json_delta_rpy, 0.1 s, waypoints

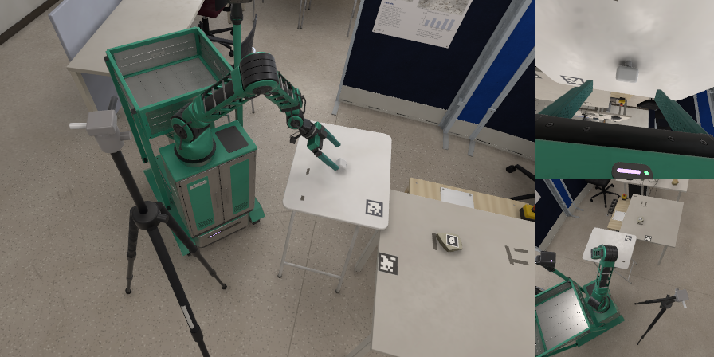R 586 468 805, 48 57 -66, -76 65 0, 128. Camera 1284 -349 1964, -50 33 -80, 51 86 4

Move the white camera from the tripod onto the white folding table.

{"arm": {"position": {"x": -18.7, "y": -21.6, "z": 45.5}, "rotation": {"roll": -0.3, "pitch": -0.1, "yaw": -0.1}}}
